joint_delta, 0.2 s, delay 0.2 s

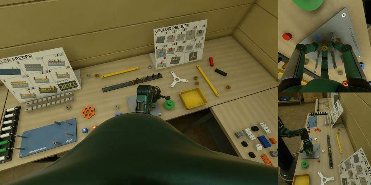R joints 10 2 110 -26 -81 -140, 422 -112 43, 0 0 -100, -60 80 0, 16, tips 0 -18 153, 14 8 153, -13 7 152. Torso joints 716. Base. Camera 95 -5 792, 48 -4 -88, -8 -100 0

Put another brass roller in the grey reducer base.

R500503507500491496510t500496500i505503500m495503500 B500500500
